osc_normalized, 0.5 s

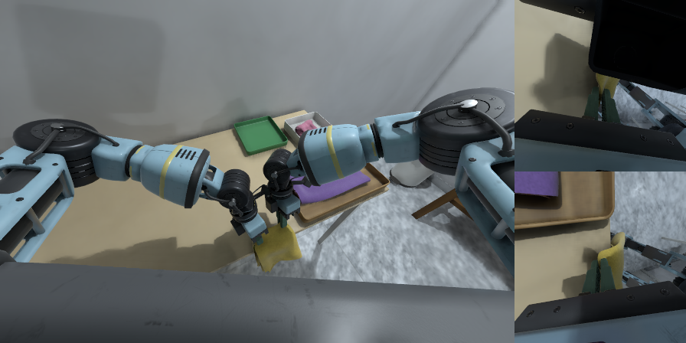R 389 -65 34, -33 -13 -94, -77 -54 34, 4. L 333 10 37, -23 -27 -94, -77 -54 34, 8. Base. Head 3 52. Camera 171 4 564, 62 3 -78, 5 -100 0

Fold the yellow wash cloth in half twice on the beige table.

[0.160, 0.110, 0.005, 0.000, 0.000, 0.000, 0.90, 0.166, 0.122, -0.016, 0.000, 0.000, 0.000, 0.88, 0.000, 0.000, 0.000, 0.000, 0.000]
